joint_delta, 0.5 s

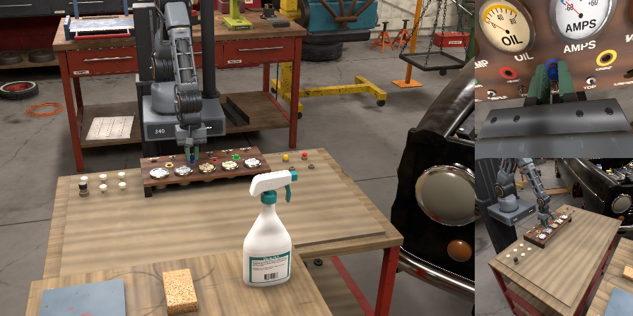R joints -8 25 128 -1 27 5, 407 48 91, 0 0 -100, 6 -100 0, 15. Torso joints 528. Base. Camera 1925 -62 845, -88 15 -45, 17 98 0

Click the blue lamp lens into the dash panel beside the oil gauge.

R500521500500480500491 B500500500
